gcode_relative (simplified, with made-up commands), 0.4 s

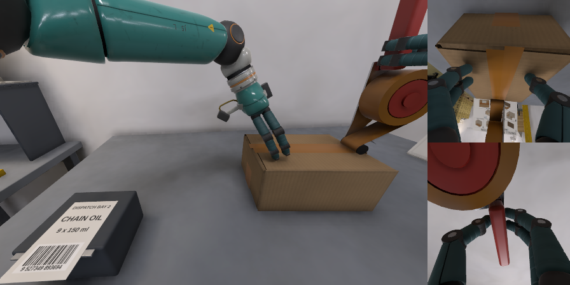R 523 -347 1102, 100 6 2, -6 100 -8, 16, tips 0 -18 144, 12 14 146, -12 16 146. L 525 -140 914, -6 -50 -86, 100 -2 -6, 86, tips 0 52 145, 12 -51 146, -12 -51 146. Base. Head 0 26. Camera 198 1 1071, 90 0 -44, 0 -100 0

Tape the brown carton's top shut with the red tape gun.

T1 G91 G1 X-1.1 Y46.6 Z-1.3 A-0.4 B0.7 C0.5 S1.5
T2 G91 G1 X-0.5 Y0.0 Z1.9 A0.0 B0.0 C0.0 S92.0
